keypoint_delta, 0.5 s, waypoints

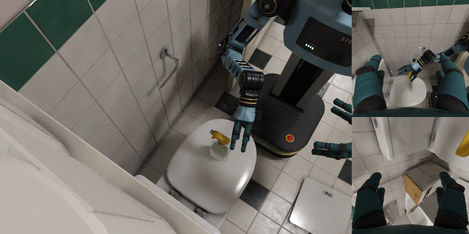R 159 956 291, -16 58 -80, 28 80 52, 112, tips 19 -66 131, 19 66 131, -19 66 131, -19 -66 131. L 328 666 236, -82 27 51, 54 5 84, 112, tips 19 66 131, 19 -66 131, -19 -66 131, -19 66 131. Camera 1806, -7 92 38, 100 8 0

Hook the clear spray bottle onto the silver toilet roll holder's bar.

R501496480451592552468526612t500500500i500500500m500500500r500500500 L500500500501500500501499500
